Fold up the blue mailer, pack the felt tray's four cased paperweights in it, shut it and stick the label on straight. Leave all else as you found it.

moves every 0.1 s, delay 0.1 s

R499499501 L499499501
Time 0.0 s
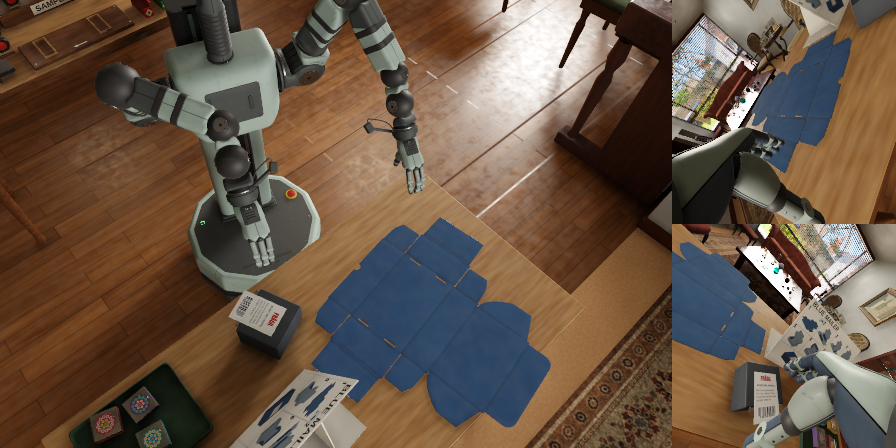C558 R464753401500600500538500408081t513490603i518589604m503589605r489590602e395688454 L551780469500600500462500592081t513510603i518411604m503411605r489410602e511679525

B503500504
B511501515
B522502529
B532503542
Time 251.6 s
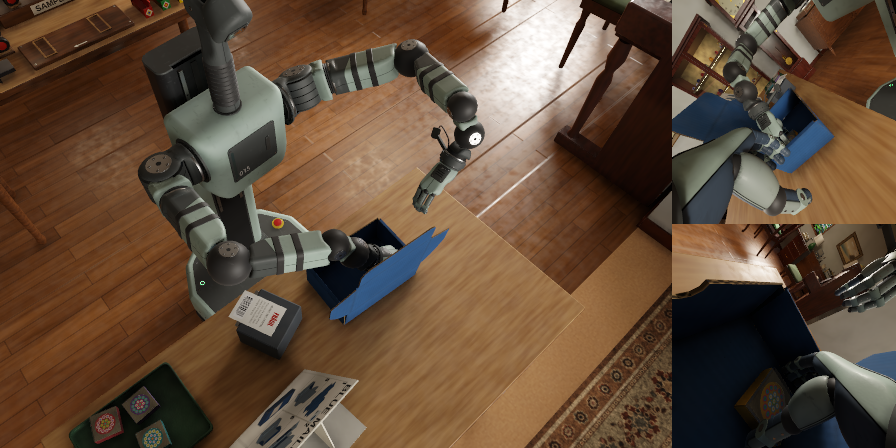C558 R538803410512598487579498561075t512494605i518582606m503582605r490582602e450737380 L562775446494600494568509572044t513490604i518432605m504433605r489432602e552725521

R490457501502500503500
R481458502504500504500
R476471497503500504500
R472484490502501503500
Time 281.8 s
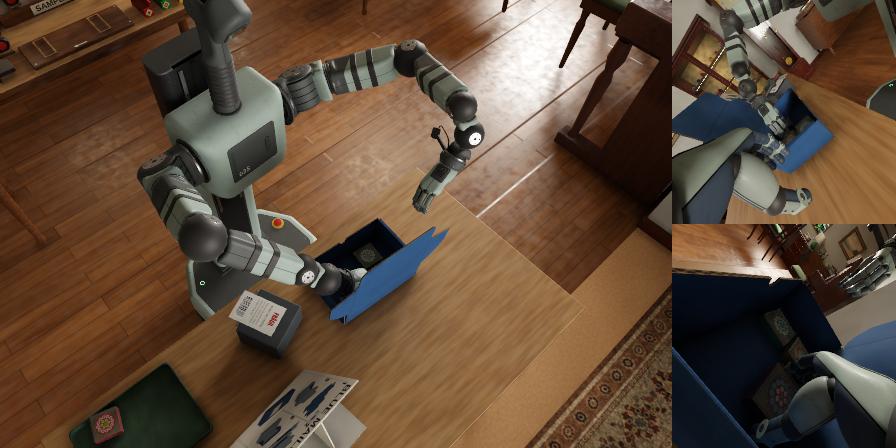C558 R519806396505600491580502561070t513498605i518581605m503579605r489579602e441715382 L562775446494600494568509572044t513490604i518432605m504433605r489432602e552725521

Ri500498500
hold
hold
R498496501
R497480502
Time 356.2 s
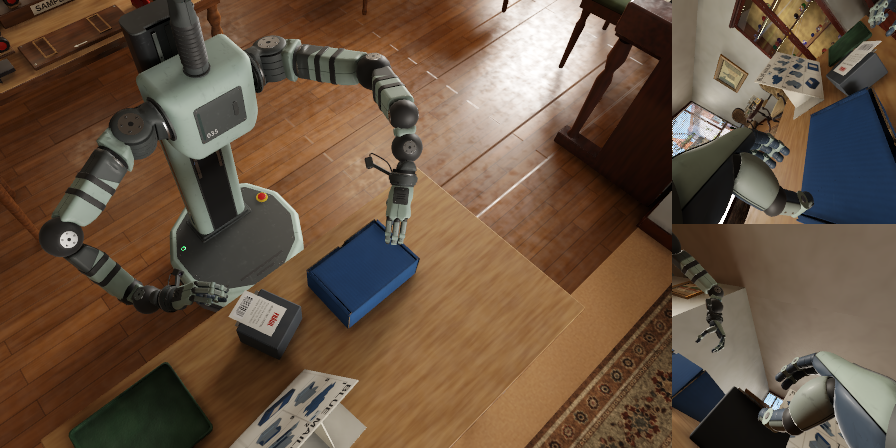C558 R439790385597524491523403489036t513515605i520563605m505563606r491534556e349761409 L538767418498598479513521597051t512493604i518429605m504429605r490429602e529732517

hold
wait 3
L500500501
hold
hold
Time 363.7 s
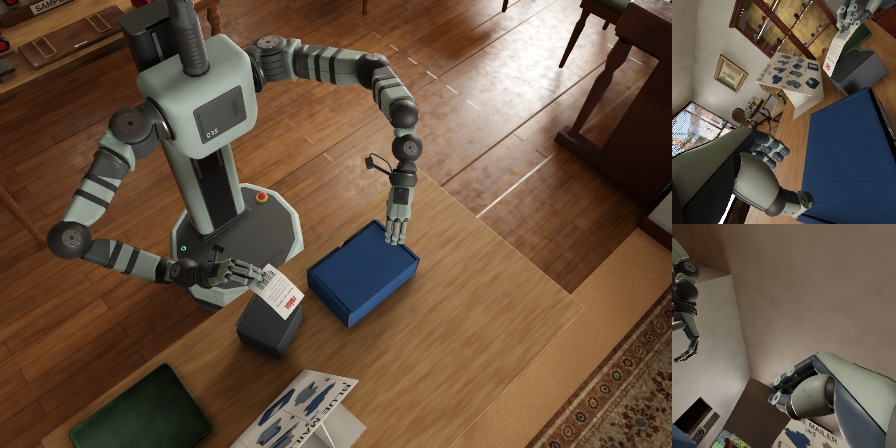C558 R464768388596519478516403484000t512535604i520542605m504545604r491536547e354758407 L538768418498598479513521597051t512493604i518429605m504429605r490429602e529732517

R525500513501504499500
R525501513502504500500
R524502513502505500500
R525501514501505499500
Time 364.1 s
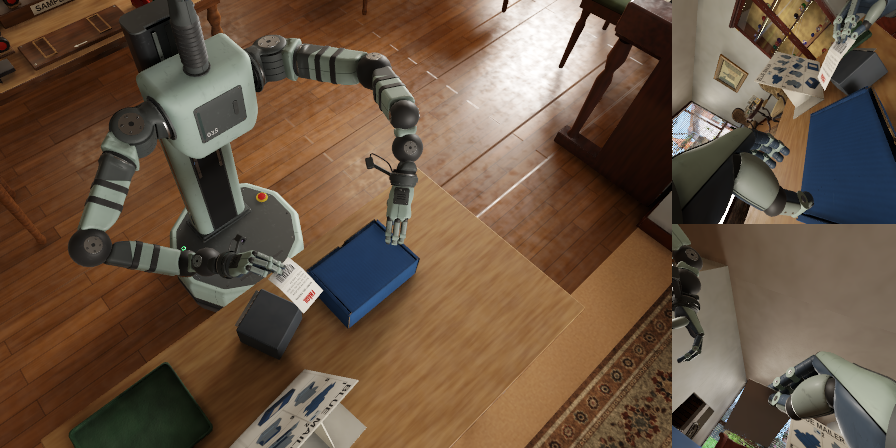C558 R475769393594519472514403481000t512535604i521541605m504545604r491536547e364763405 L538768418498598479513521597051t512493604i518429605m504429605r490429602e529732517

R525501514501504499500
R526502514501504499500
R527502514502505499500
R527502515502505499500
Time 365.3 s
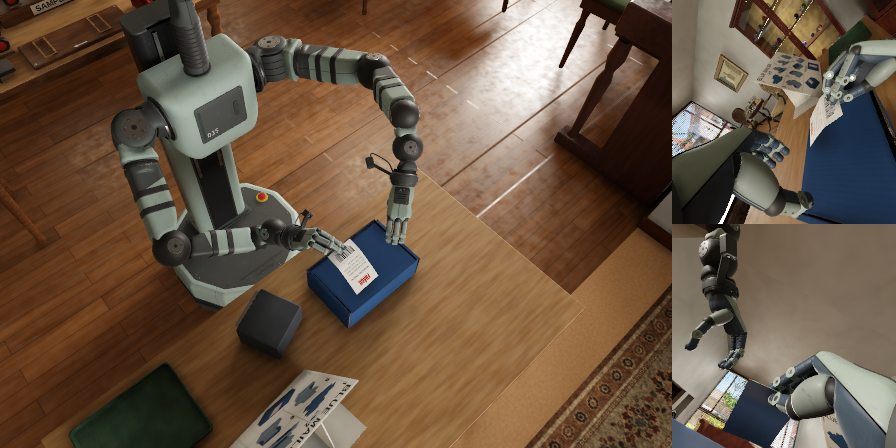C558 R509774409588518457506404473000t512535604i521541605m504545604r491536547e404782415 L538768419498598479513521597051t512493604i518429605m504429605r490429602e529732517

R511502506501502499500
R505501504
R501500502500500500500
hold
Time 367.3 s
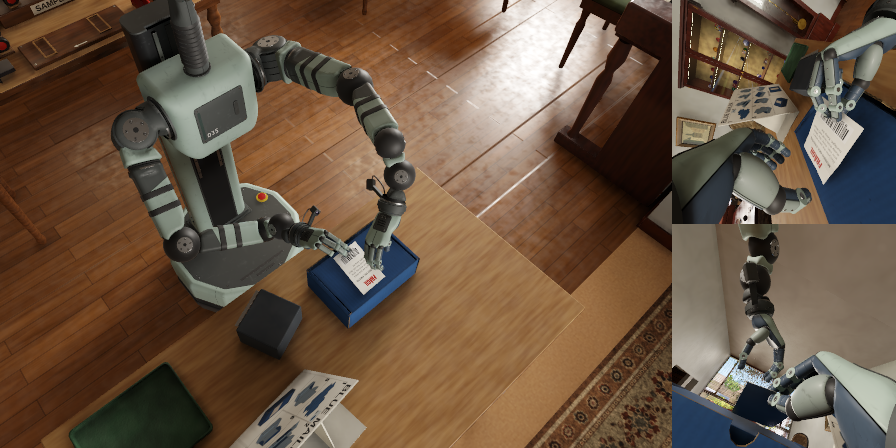C558 R511782412585526455509408463000t512534604i520540605m505545604r491536547e407791423 L530772403519595475560509580044t512489604i518433605m504432605r490432602e516727498

R499502501503500503500 L488515487500508494500
R500502501503500503500e498502501 L490514489500507495500
R500501501502500502500 L492510492500506496500
R499500501 L495505497499503497500
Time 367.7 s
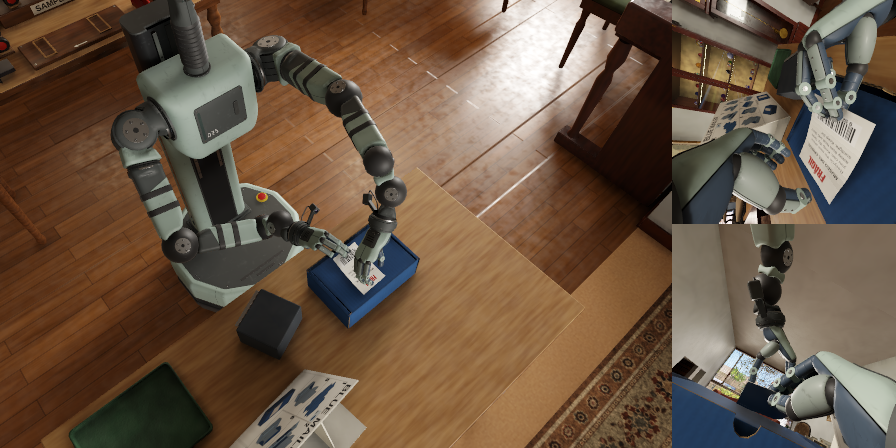C558 R511783412584532456513410458000t512534604i520540605m505545604r491536547e406791423 L526779397524593473570503572044t512489604i518433605m504432605r490432602e509729490

hold
hold
hold
hold
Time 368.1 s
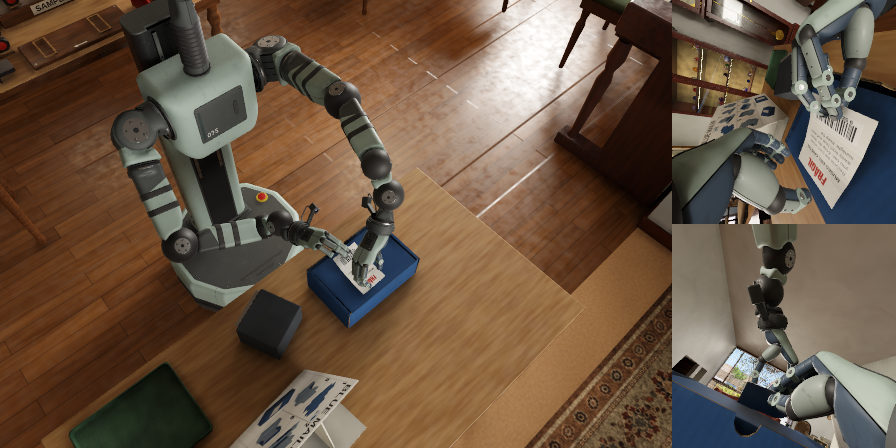C558 R511783412584533457513410458000t512534604i520540605m505545604r491536547e406791423 L526779396525593471571503571044t512489604i518433605m504432605r490432602e508730489

hold
L498500502
hold
L498499502
L498499502
L498499502
hold
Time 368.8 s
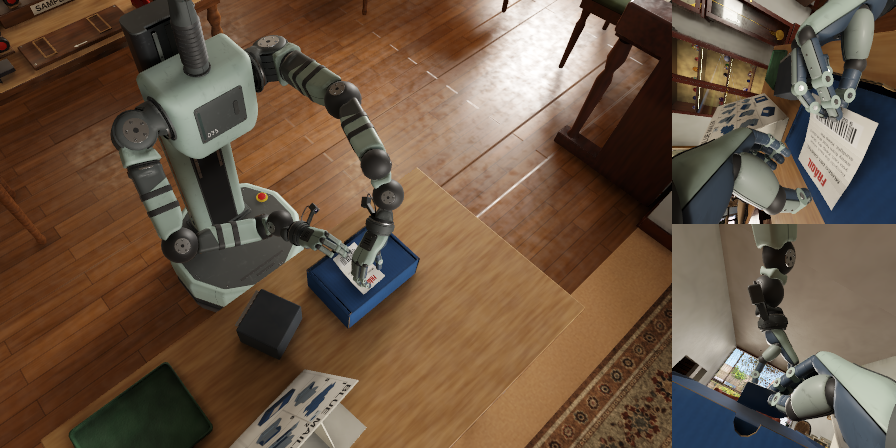C558 R511783412584533457513410458000t512534604i520540605m505545604r491536547e406791423 L525779396525593472571503571044t512489604i518433605m504432605r490432602e509730489

L498501502
R500500501501501499500 L499504502
R500500501502502498500 L499507503
R500500501502502498500 L499508503
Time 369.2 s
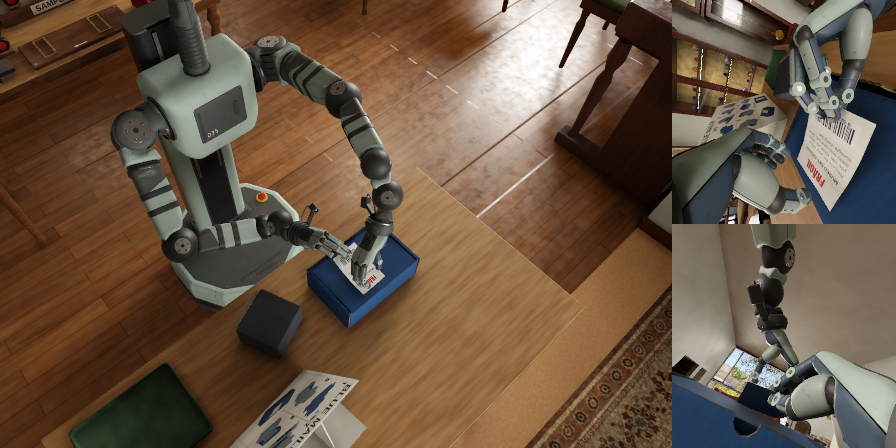C558 R511783412584532456513410458000t512534604i520540605m505545604r491536547e406792423 L525780396525593471571503571044t512489604i518433605m504432605r490432602e509730490

R499500501502501498500 L499508503
R499500501502501497500 L499507502
L499505502
L498503502
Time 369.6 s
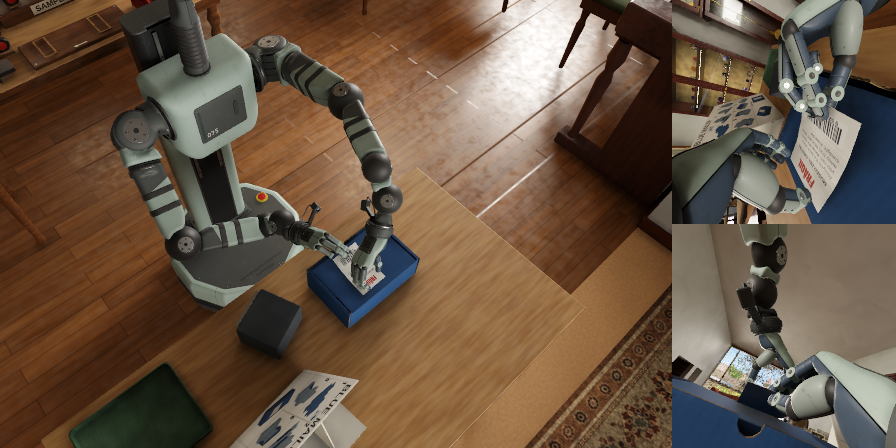C558 R511784412584531456509411455000t512534604i520540605m505545604r491536547e408793425 L525784396525593471571503571044t512489604i518433605m504432605r490432602e510732491

R499499501500501500500
hold
hold
L500502501e493506493
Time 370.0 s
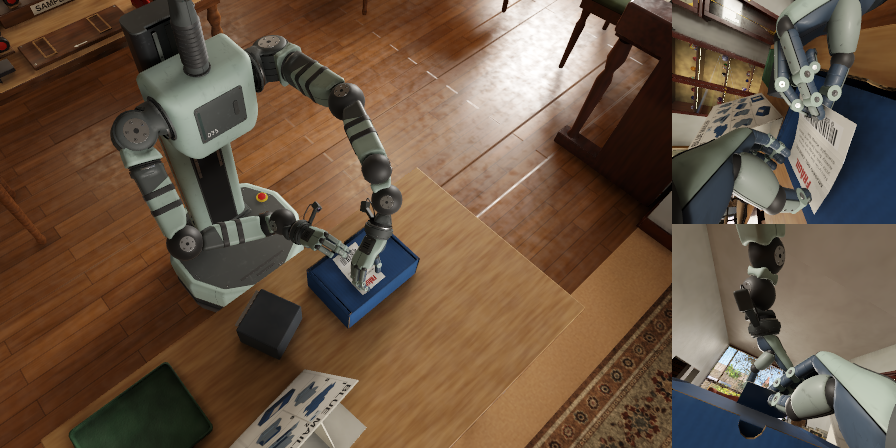C558 R511784412584531455508411454000t512534604i520540605m505545604r491536547e408793426 L525785397525593471571503571044t512489604i518433605m504432605r490432602e511733491

L501505501
L500506501
L499504501
L498503502
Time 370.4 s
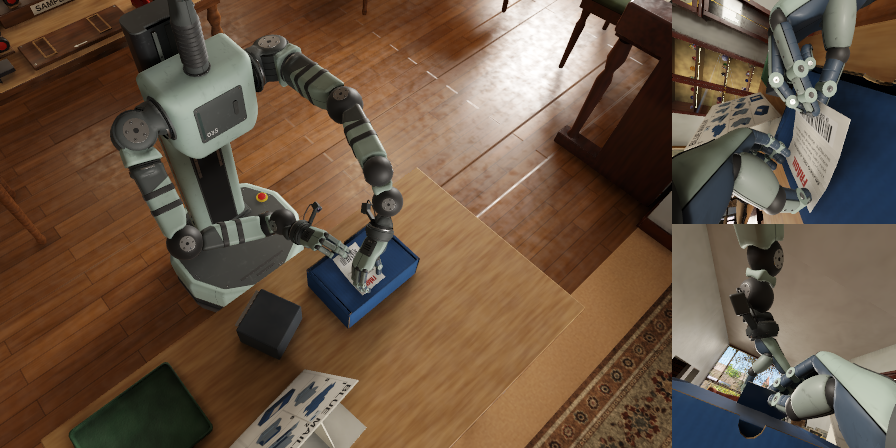C558 R511784412584531455508411454000t512534604i520540605m505545604r491536547e408793426 L526787396525593471571503571044t512489604i518433605m504432605r490432602e510734489

L499503502
L499504502501500500500
hold
Li501499500
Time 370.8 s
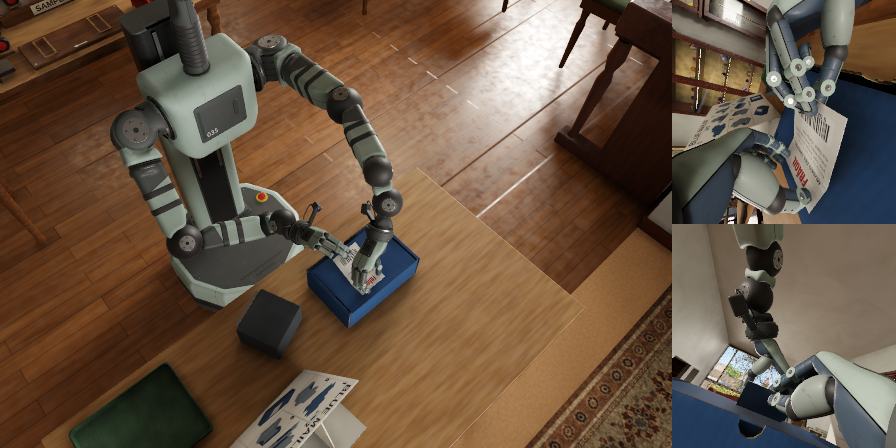C558 R511784412584531455508411454000t512534604i520540605m505545604r491536547e408793426 L526787396525592471571503571043t512489604i517433605m504432605r490432602e510735489

hold
L499504502t501500500
Li501498500
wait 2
Rt503508497i498496498m500497498
Rt501500500i500499500m500499500 Lt501501500
Rt500499500i500501500m500501500 Li501498501
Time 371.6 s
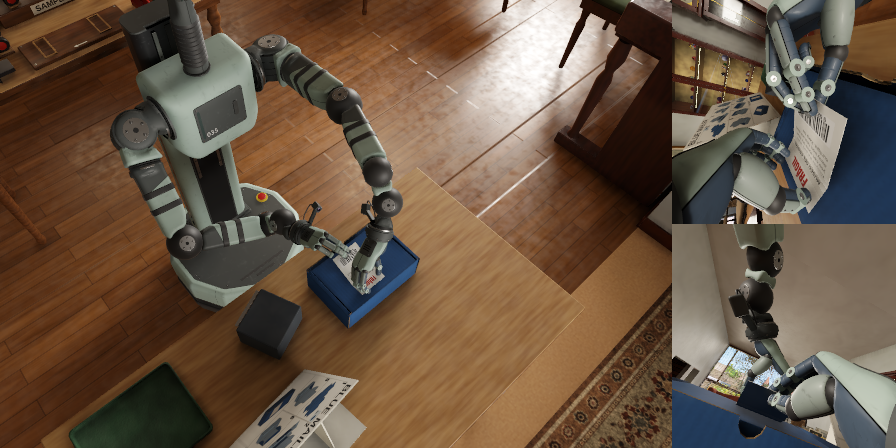C558 R511784412584531455508411454000t512534604i520541605m505545604r491536547e408793426 L526787396525593471571503571044t512489604i517433605m504432605r490432602e509735489

Rt500499500
Rt500499500i500502500m500501500
Rt501499500i500503500m500502500
Rt501496500i502509501m500505500
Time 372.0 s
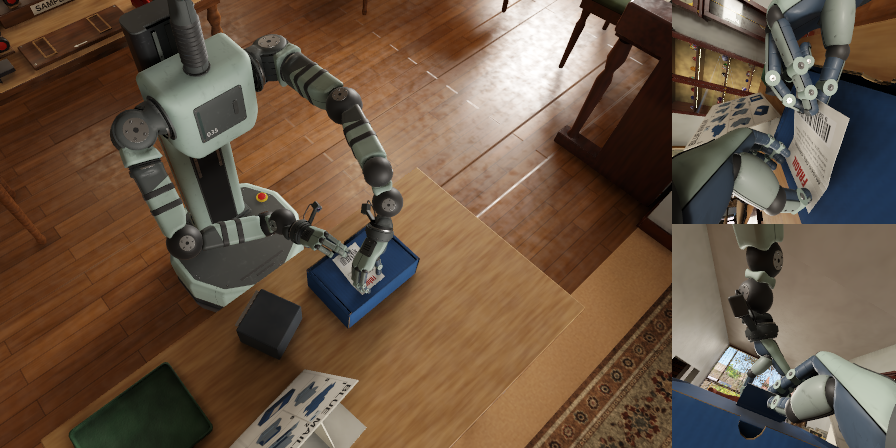C558 R511784412584531455508411454000t511531604i520540605m505546604r491536547e408793426 L526787396525593471571503571044t513489604i517433605m504432605r490432602e510735489

Rt502492499i501516499m500508500r500499504
Rt502491500i500511499m500506501
Rt503492500i500509499m500503501r500499504
Ri500503500r500499504 Lt501500501i502497500
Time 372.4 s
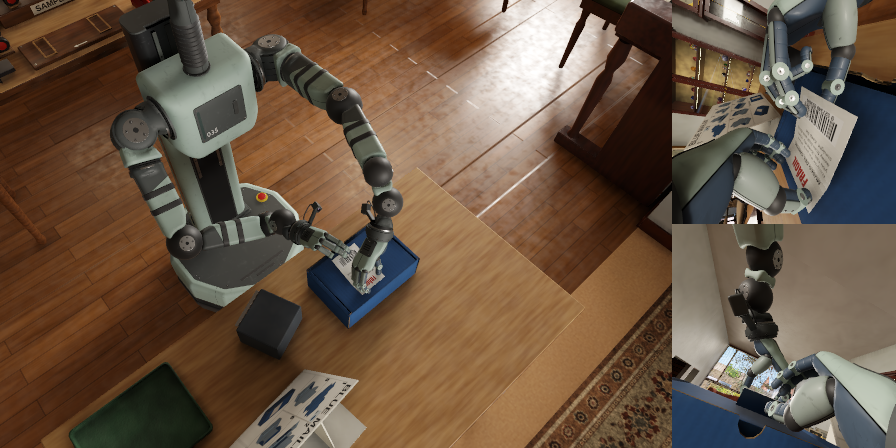C558 R511784412584531455508411454016t511524604i520551605m505553605r491535550e408793426 L526787396525593471571503571044t513489604i517433605m504432605r490432602e510735489

Rr500499504
Rt504498500r500499504
Rt504500500
R500498501
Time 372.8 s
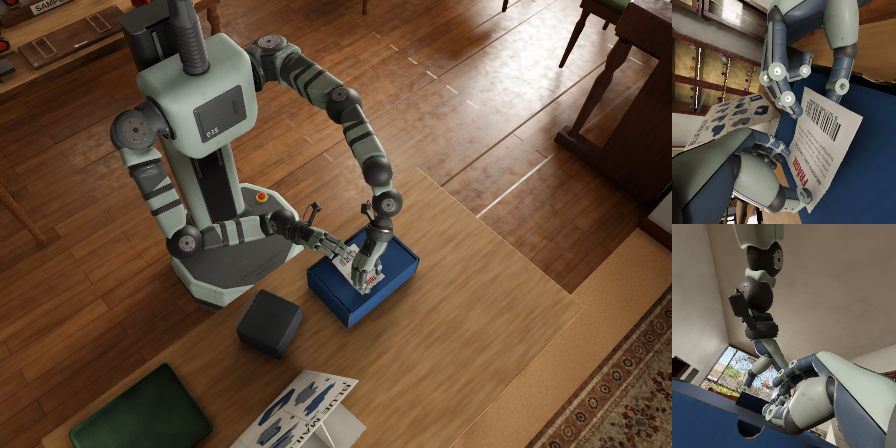C558 R511784412584531455508411454020t512521604i520553605m505553605r491534555e408793426 L526787396525593471571503571044t513489605i518432605m504432605r490432602e509735489

R499498502t504501501
R499498503t503501501
R498498504t503502501 Li500498500
R496497506 Lt500500499
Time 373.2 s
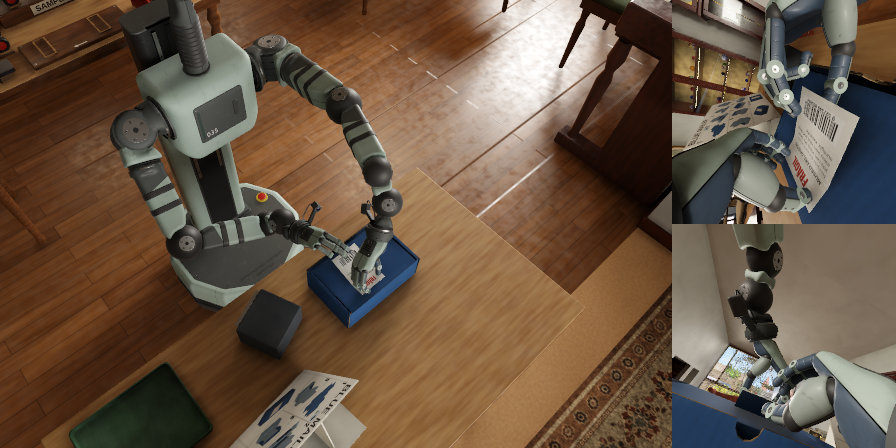C558 R511783412584531455508411454019t513522605i520553605m505553605r491534555e408793425 L526787396525593472571503571044t513489605i518432605m504432605r490432602e509735489

R493496507t503502500
R490496509e494505501
R489496508t500502499e491510504
R487496507t498502499e489512506 Li501500500
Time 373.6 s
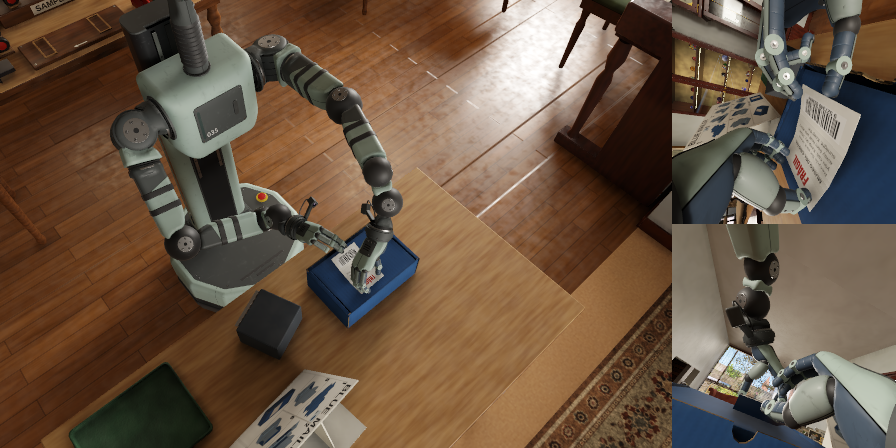C558 R508782415584531455508411454017t515524605i520553605m505553605r491534555e407794426 L526787396525593471571503571045t512489604i518431605m504432605r490432602e509735489

R485495508e487512506 Li501501500
R483493508t498500500e486512506
R482491507e485511506 Li500501501
R481489505 Li500502501
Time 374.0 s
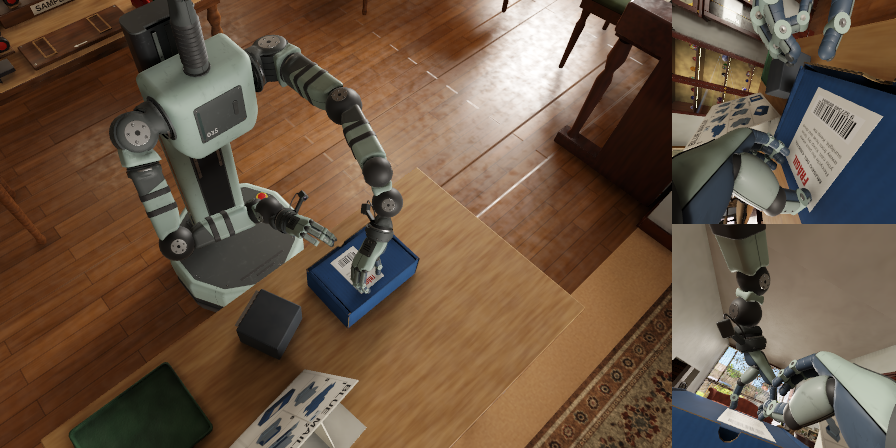C558 R501779419584531455508412454016t513525604i520553605m505553605r491534555e402799428 L526787396525593471571503571045t512489604i518431605m504432605r490432602e509735489

R482488505e488504500 Lt501500501
R485489504
R487490502e490506504
R491493501 Lt500499500i501502500
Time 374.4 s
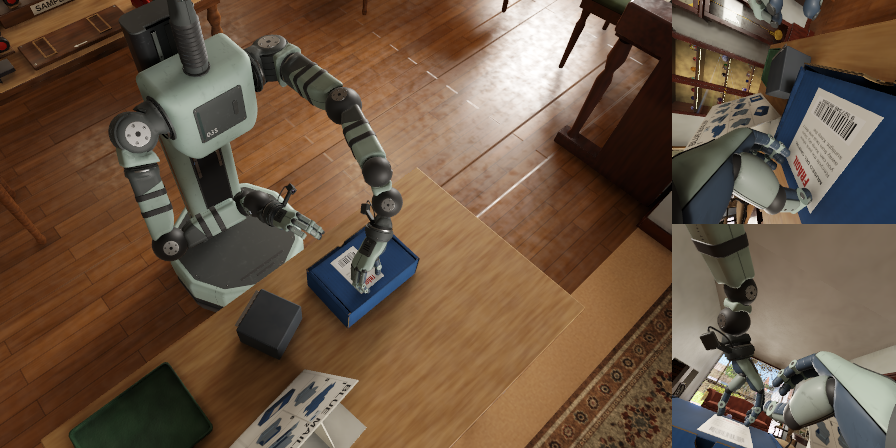C558 R494774420584531455508411454016t513525604i520553605m505553605r491534555e396801429 L525787396525593471571503571044t513489605i517432606m504432605r490432602e509735489

R496497501 Lt500500499
Re499502501
hold
hold
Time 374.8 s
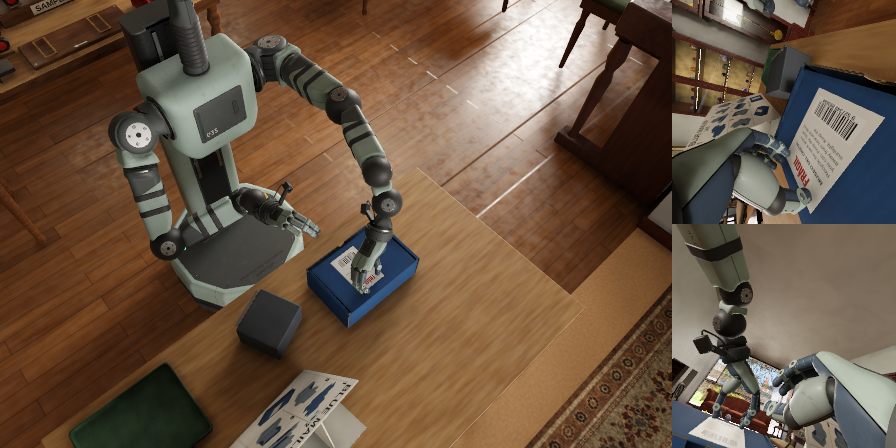C558 R492773420584531455508411454016t513525604i520553605m505553605r491534555e394803430 L525787396524593471571503570044t513489604i517432606m504432605r490432602e509735489

Lt500500501
R499498499t500496500i500504500m500504500 L500502502i501502500
R497497498t500493500i500508500m500508500 L500498503
R495496497t500490500i500510500m500511500 L497495505
R494495496t500489500i500511500m500511500 L493493509
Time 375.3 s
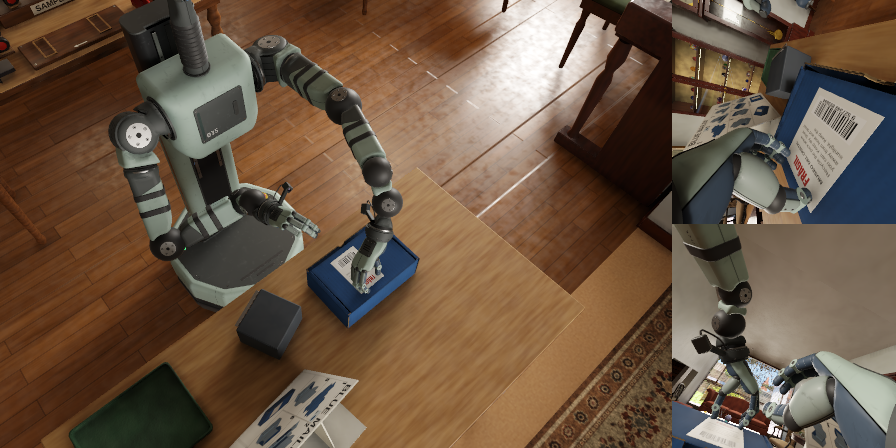C558 R492773420584531455508412454023t513522604i520557605m505557605r491534555e394803430 L526787396525593472571503571044t513489605i518433606m504432605r490432602e509735489

R493494496t500488500i500511500m500511500 L489493514i500499500
R494494497t500488500i500511500m500511500 L485497518i499499500
R494495497t500488500i500511500m500511500 L485501517
R494495496t500489500i500511500m500511500 L490505512
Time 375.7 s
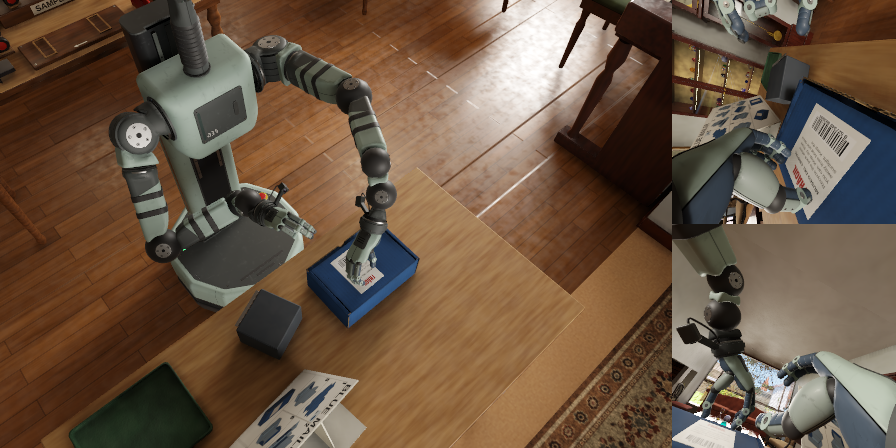C558 R490771418584531455508411454051t512508605i520571605m505571605r491534555e392802428 L521785401525593472571502571044t513489605i518433606m504432605r490432602e517733497

R494495495t500489500i500511500m500511500 L494506507
R493495495t500489499i499508500m500511500 L497505503
R493495496i500506500m500508500 L498504501
R494495497i500504499 L499503501
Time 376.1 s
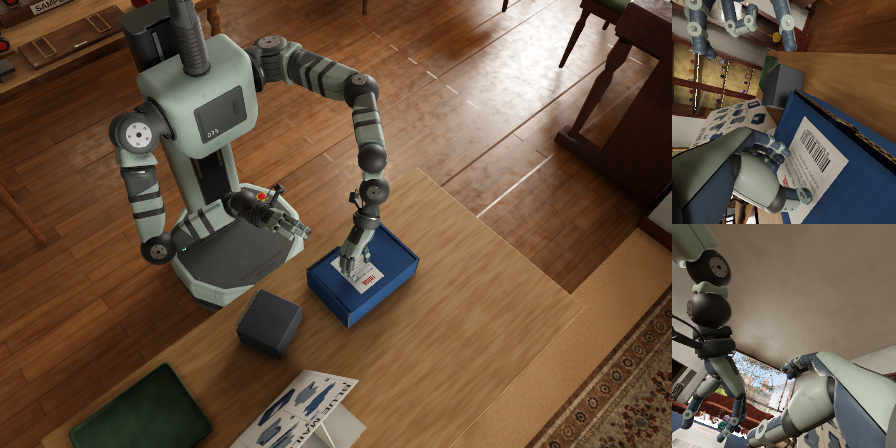C558 R487769416584531455508411454079t512493604i520585605m505585606r491534555e389800426 L519787405525593472571502571044t513489605i517433606m504432605r490432602e520735501

R495496497 Li500499500
R496497497 L500503501i501498500
R498498498 Lt500500499
hold
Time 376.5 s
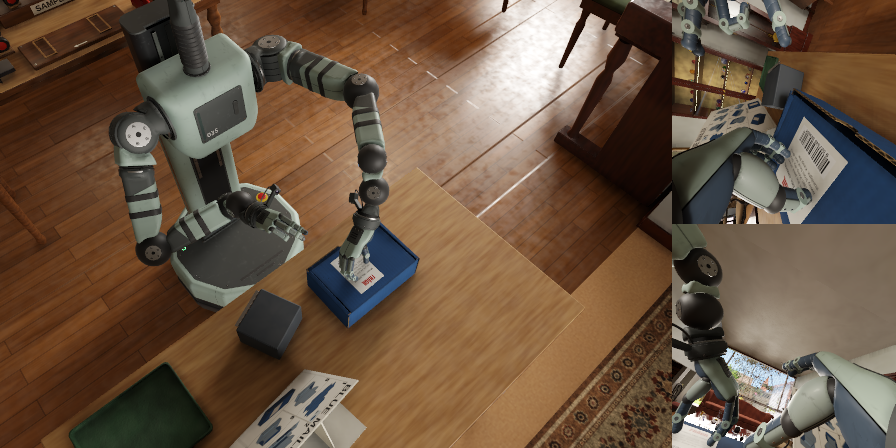C558 R485767414584531455508411454081t512490603i520588605m505589606r491534555e387799424 L519787405525593472571503571044t512489605i517433605m504432605r490432602e520735501

hold
Li501498500
L499503501
L499501501
L499496502
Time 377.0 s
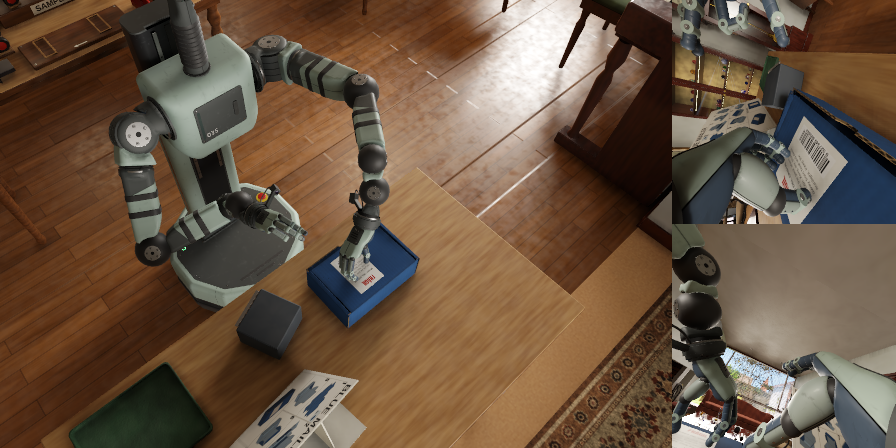C558 R485767414584531455508411454081t512490603i520589605m505589606r491534555e387799424 L519787404525593471571503571044t512489604i517433605m504432605r490432602e520735501

R499499501 L497493504i501498500
L494491507
L490494512i500501500
L486498517
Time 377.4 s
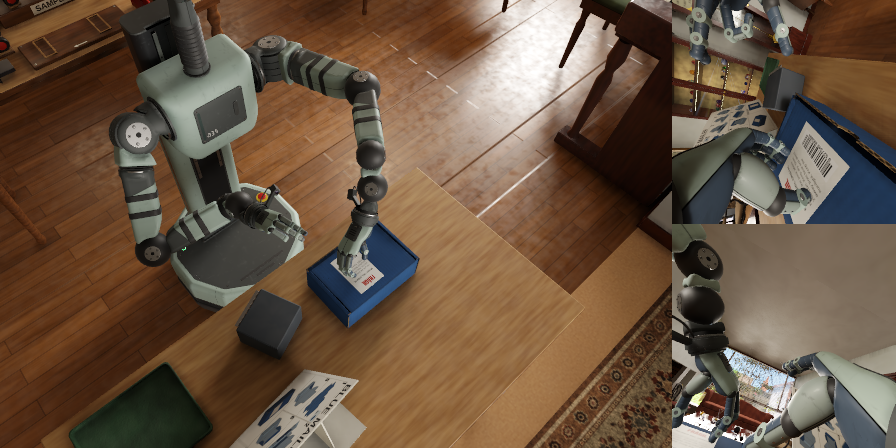C558 R485767414584531455508411454081t512490603i520589605m505589606r491534555e387799424 L517785406525593472571502571045t512489604i518431605m504432605r490432602e521734502

L487502516i499501500
L491506510
L494507505
L497506502
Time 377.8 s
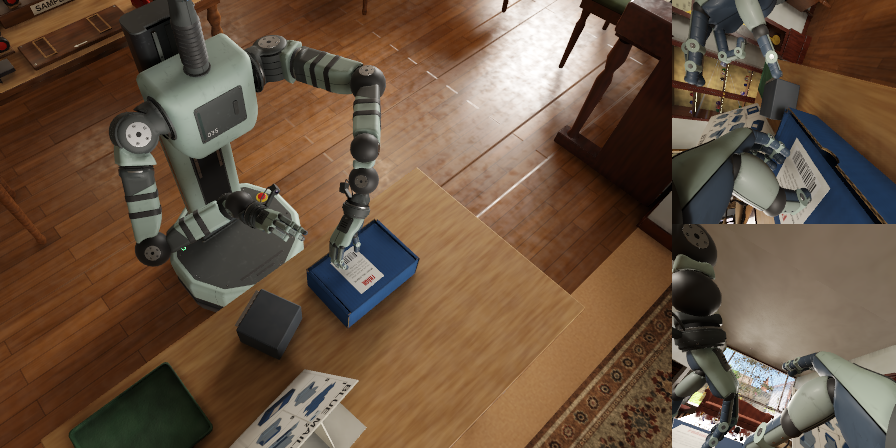C558 R485767414584531455508411454081t512490603i520589605m505589606r491534555e387799424 L512786412525593472571502571044t512489604i517432605m504432605r490432602e525734508

L499504501
L500503501
hold
hold
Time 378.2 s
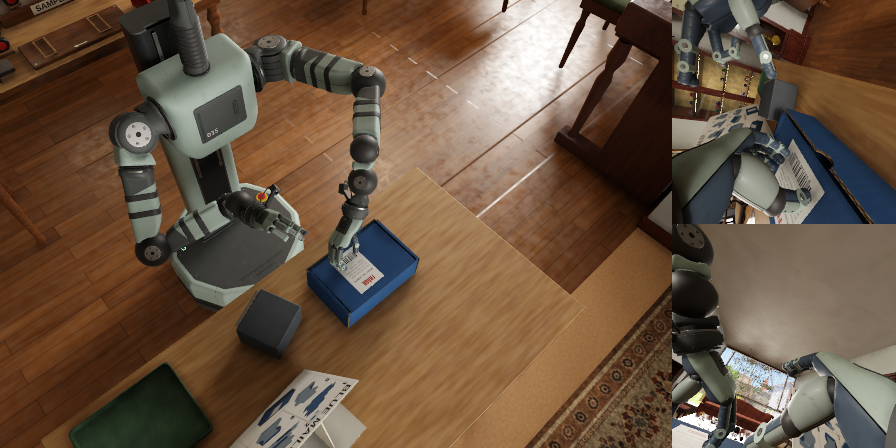C558 R485767414584531455508411454081t512490603i520589605m505589606r491534555e387799424 L512788412525593471571503571044t512489604i517432605m504432605r490432602e525735508

Li501500500
Lt500500501
Li501500501
hold
hold
L500504501
Lt501500500i501500500
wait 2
L500501501
L500497501t501501500
L500491501
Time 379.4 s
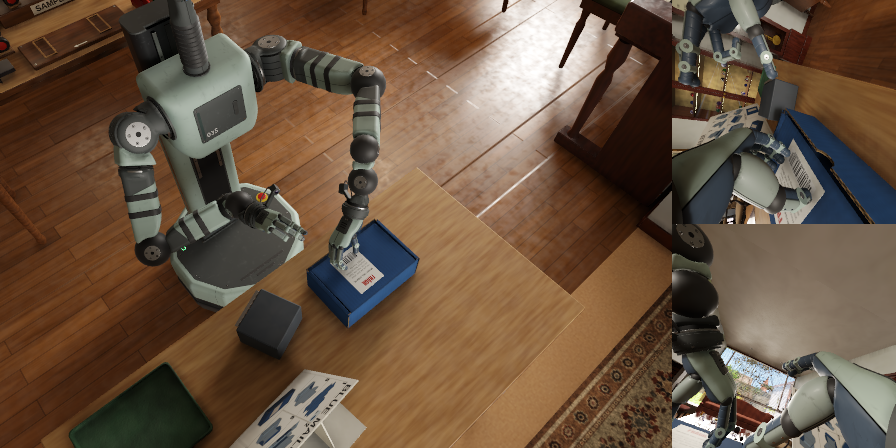C558 R485767414584531455508411454081t512490603i520589605m505589606r491534555e387799424 L512787412525593472571503571044t513489605i518432606m504432605r490432602e525735508

L500486502e499496499
L500483504t499500500
L501484505i499500500
L501490503
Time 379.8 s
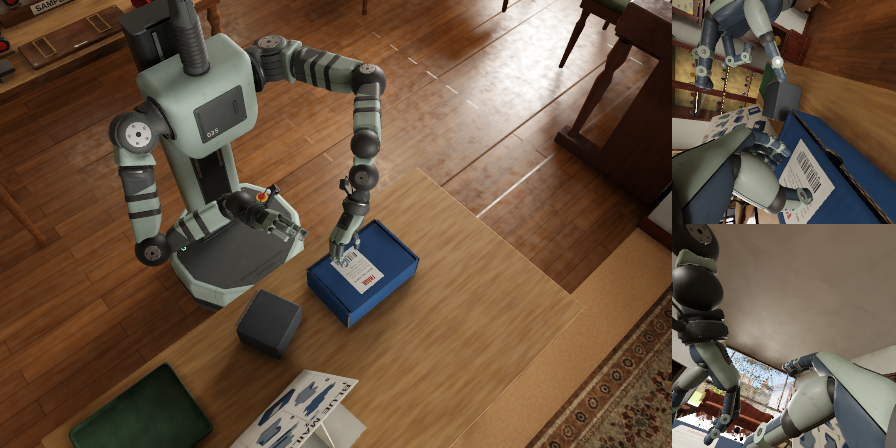C558 R485767414584531455508411454081t512490603i520589605m505589606r491534555e387798424 L513783412525593472571502571044t513489605i518432606m504432605r490432602e525733509

L500496502
hold
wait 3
L500500500
hold
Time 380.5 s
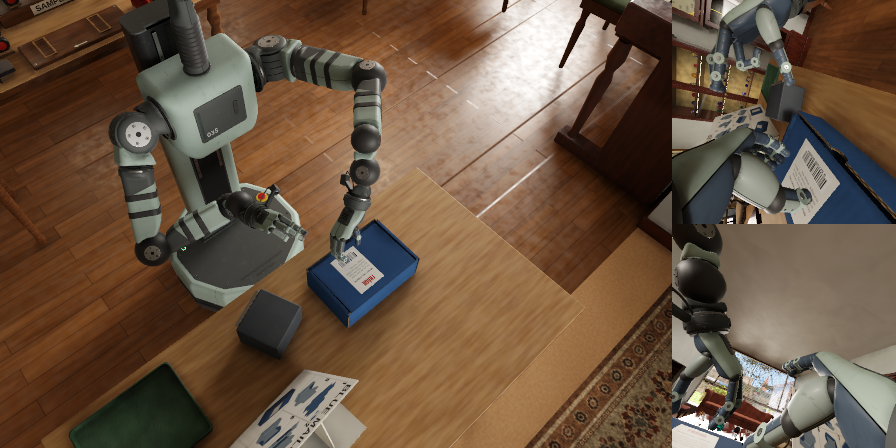C558 R485767414584531455508411454081t512490603i520589605m505589606r491534555e387798424 L513780413525593472571502571044t512489605i517432606m504432605r490432602e525731510

hold
hold
L505489508t500504500i500496500m500496501r500496500
L511479515t500507500i500493500m500493501r500493500
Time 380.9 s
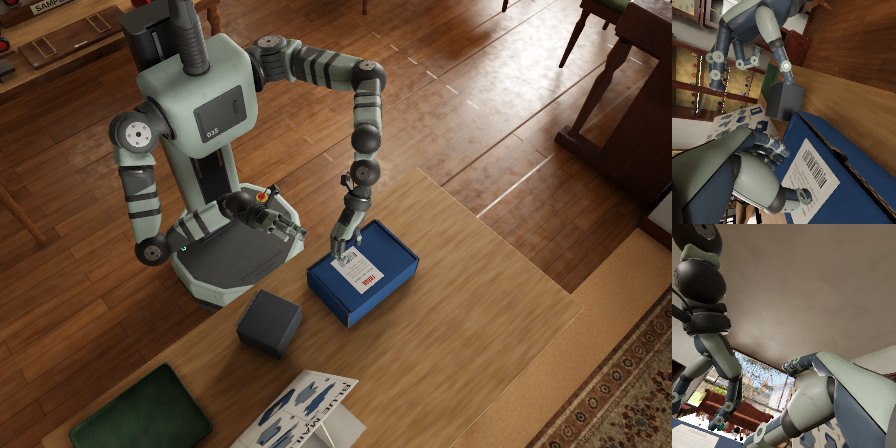C558 R485767414584531455508411454081t512490603i520589605m505589606r491534555e387798424 L513780413525593472571502571045t512489605i517432606m504432605r490432602e525731509

L513475520t500510500i500490500m500490500r500490500
L513478521t500511500i500489500m500489500r500489500
L514480522t500511500i500490500m500489500r500489500
L515480524t501511499i500491499m500489500r500490500e505495519
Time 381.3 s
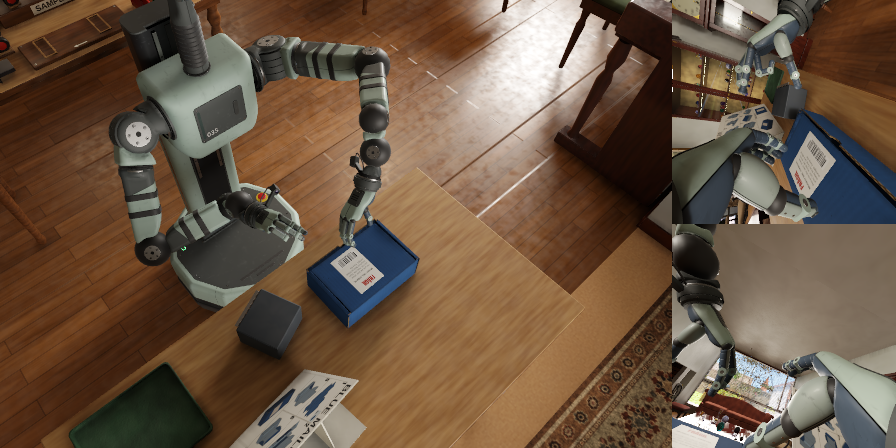C558 R485767414584531455508411454081t512490603i520589605m505589606r491534555e387798424 L520770421525593472571503571069t512501605i517419606m504420606r490420602e527727516

L516482526i500493498m500492499
L516484527t500504499r500495500
L516485528
L514487527
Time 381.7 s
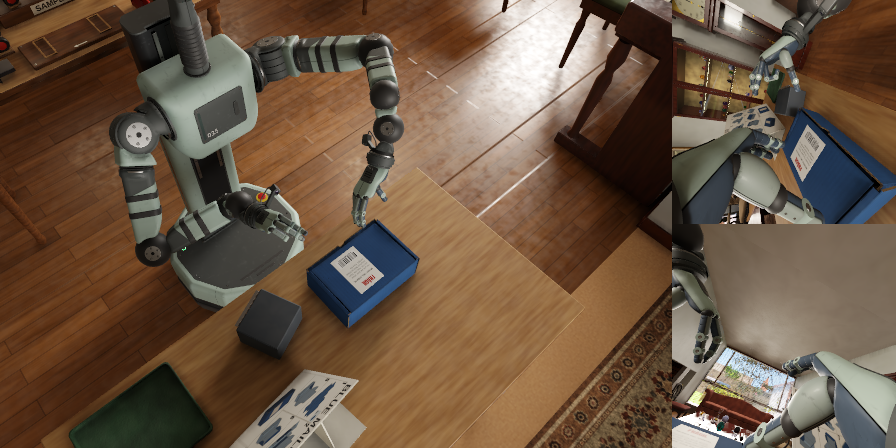C558 R485767414584531455508411454081t512490603i520589605m505589606r491534555e387799424 L527763432525593472571503571081t513510603i517413605m504411605r490410602e530724526

L512491523
L509494518
L504496510
hold
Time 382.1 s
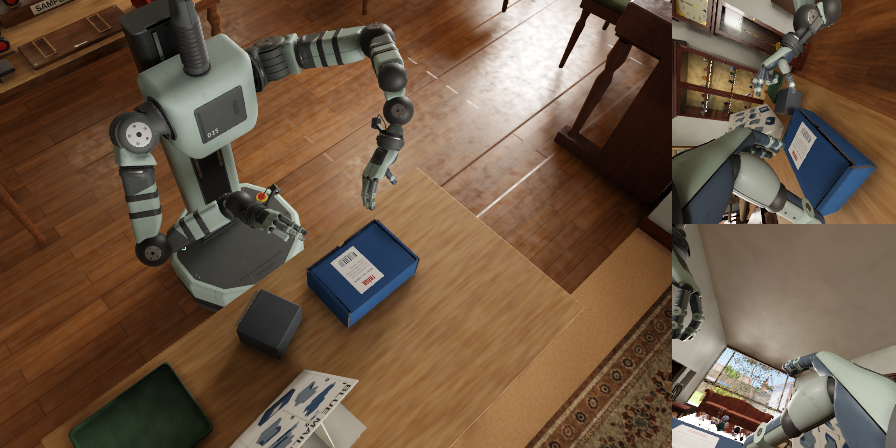C558 R485767414584531455508411454081t512490603i520589605m505589606r491534555e387799424 L532759441525593472571503571081t513510603i517414605m504410605r490409602e531723535

L499500500
hold
hold
hold
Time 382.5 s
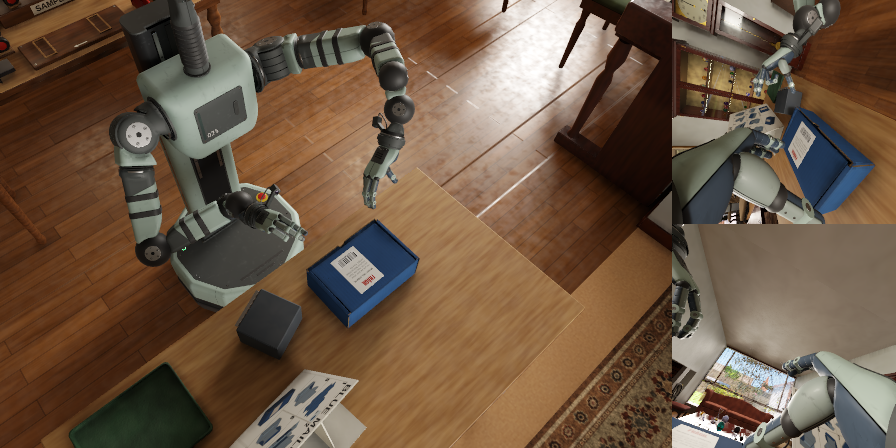C558 R485767414584531455508411454081t512490603i520589605m505589606r491534555e387799424 L532759442525593472571502571081t513510603i517414605m504410605r490409602e531723535

hold
hold
hold
hold
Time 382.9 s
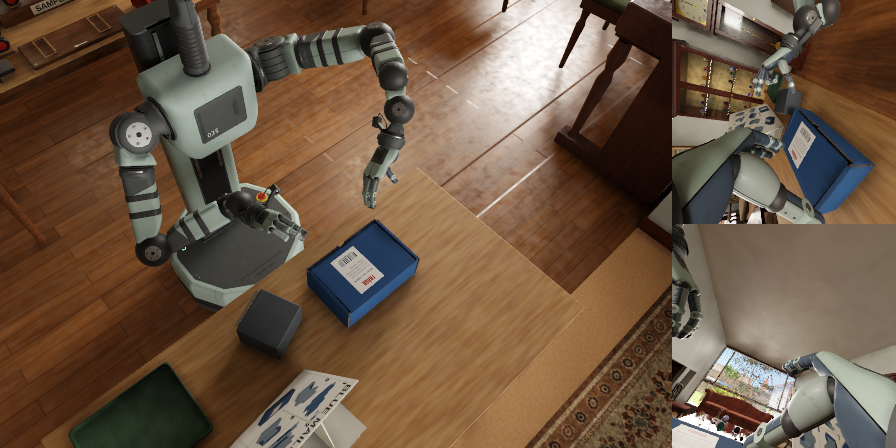C558 R485767414584531455508411454081t512490603i520589605m505589606r491534555e387799424 L532759442525593472571502571081t513510603i517414605m504410605r490409602e531723535

hold
hold
hold
hold
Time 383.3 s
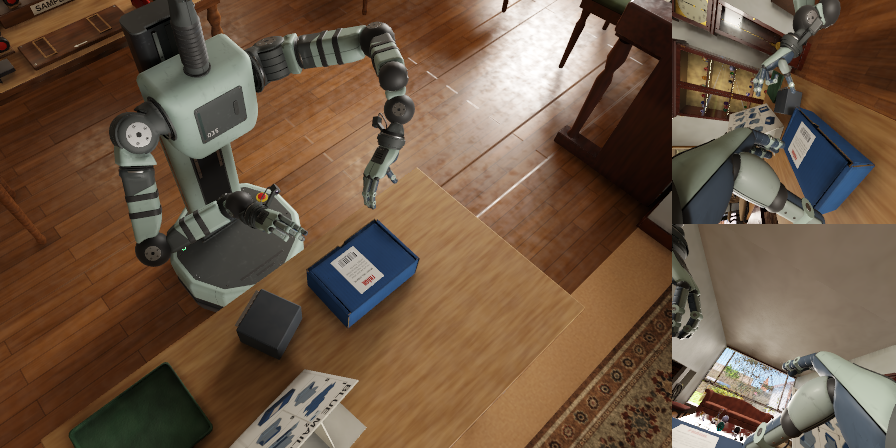C558 R485767414584531455508411454081t512490603i520589605m505589606r491534555e387799424 L532759442525593472571502571081t513510603i517414605m504410605r490409602e531723535

done
